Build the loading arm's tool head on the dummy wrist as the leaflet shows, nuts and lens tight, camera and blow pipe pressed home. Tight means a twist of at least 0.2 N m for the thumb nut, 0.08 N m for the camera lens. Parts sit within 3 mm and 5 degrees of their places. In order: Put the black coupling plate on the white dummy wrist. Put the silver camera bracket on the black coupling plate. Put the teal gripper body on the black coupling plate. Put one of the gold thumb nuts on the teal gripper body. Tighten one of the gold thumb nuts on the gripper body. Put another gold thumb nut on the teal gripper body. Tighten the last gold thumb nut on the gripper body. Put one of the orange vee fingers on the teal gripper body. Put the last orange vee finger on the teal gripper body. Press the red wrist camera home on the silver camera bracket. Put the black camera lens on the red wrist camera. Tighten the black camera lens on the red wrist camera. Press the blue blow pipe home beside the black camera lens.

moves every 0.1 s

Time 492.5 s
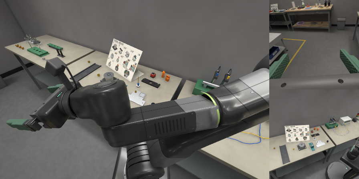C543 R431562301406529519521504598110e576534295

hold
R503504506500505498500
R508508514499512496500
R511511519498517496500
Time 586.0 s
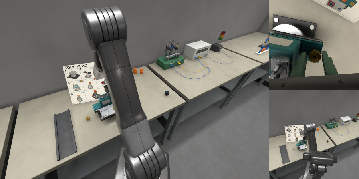C543 R464656395499600500564501577032e479526337

R502499499501446500500
R501499499500444500500
R501500499500444500500
R501500499500444500500
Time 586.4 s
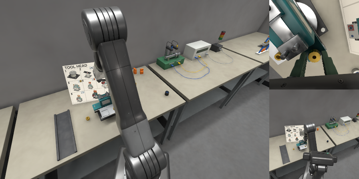C543 R465656395500600500489500599032e479526337

R501499499500444500500
R501499500500444500500
R501499500500443500500
R501499500500443500500
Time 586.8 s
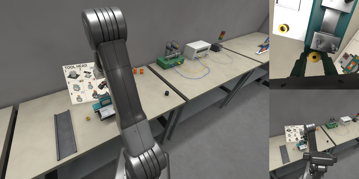C543 R465656395500600500419500558032e479526337

R500499499501444500500
R500500499501444500500
R500499499500444500500
R501499499500444500500
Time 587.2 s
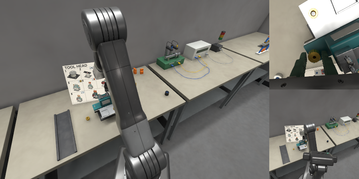C543 R464656395500600500402500479032e479527337

R501499499500444500500
R501499499500444500500
R500500499500444500500
R500500499501444500500
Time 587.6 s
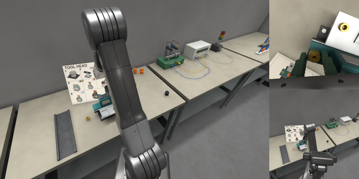C543 R464656395500600499449499414032e478527337

R500499499501443500500
R501499499500443500500
R501499499500444500500
R501499499500444500500
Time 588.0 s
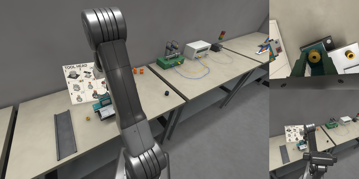C543 R464656395500600500530500405032e478527337

R501499498501444500500
R500499498501444500500
R501499498500444500500
R501499499500444500500
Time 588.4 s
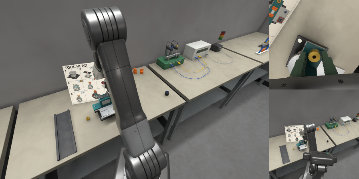C543 R464656395500600500591500458032e478526337

R501500499500444500500
R501500499501447500500
R501499499500467500500
R501499499500488500500
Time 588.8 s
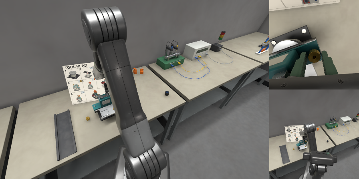C543 R464656395500600500597500526032e478526337

hold
R501499499500500500468
hold
hold
hold
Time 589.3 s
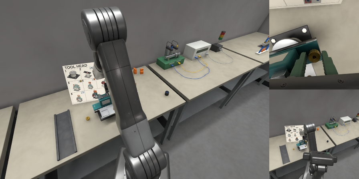C543 R464656395500600500596500527025e478526337

hold
hold
R500499499500504501500
R500500499500523501500
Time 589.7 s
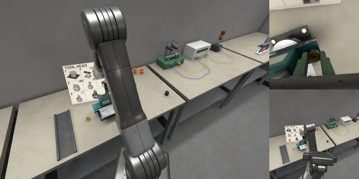C543 R464656395500600500598500521024e478526337

R500500499500544501500
R500500499500554500500
R500500499500556500500
R500500499500556500500
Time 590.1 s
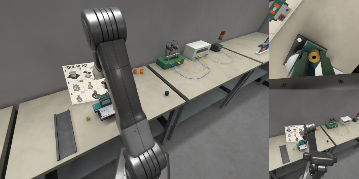C543 R464656395500600500584500446024e478527337

R500500499500556500500
R500500499500556500500
R501500499500557500500
R501500500500557500500
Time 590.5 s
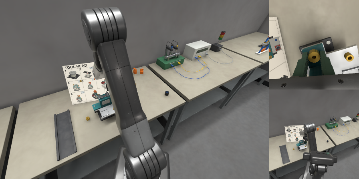C543 R464656395500600500516500401024e478527337

R501500500500556500500
R501500500500556500500
R501500499500556500500
R501500499500556500500
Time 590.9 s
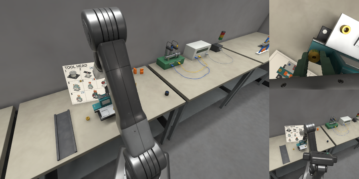C543 R464656395500600500439500421024e478527337

R501500499500556500500
R501500499500557500500
R501500499500557500500
R501500499500556500500
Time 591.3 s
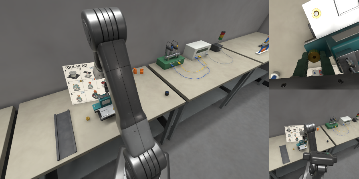C543 R464657395500600500400500493024e478527337

R501500499500556500500
R502500499500556500500
R501500499500556500500
R501500499500556500500
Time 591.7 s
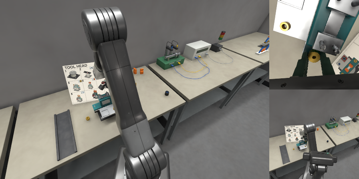C543 R464657395500600500427500569024e478527337

R501500498500557500500
R501500498500557500500
R501500498500556500500
R501500498500556500500
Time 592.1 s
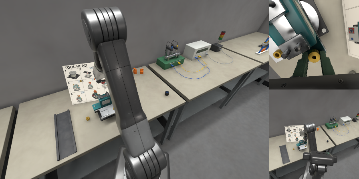C543 R464657395500600500502500600024e478526337

R501500498500556500500
R501500498500556500500
R501500498500553500500
R501500498500534500500
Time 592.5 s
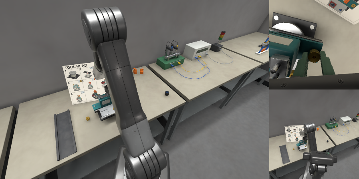C543 R464657395500600500571500570024e478526337

hold
hold
hold
R501500499500500500510
R501500499500500500508
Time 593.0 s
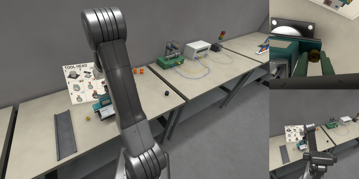C543 R464657395500600500575500566028e478526337

hold
R500499499
R500499499500487501500
R501499499500465501500
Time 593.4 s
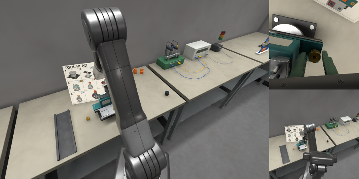C543 R464657395500600500565500576032e478527337

R502499499500449500500
R501499499501444500500
R501499499501444500500
R501499499500444500500
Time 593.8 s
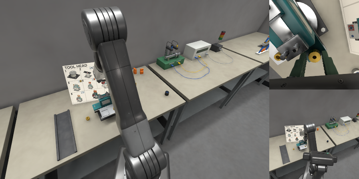C543 R465657395500600500488500599032e479526337

R501499500500444500500
R501499500500444500500
R501499499500444500500
R501499499500444500500
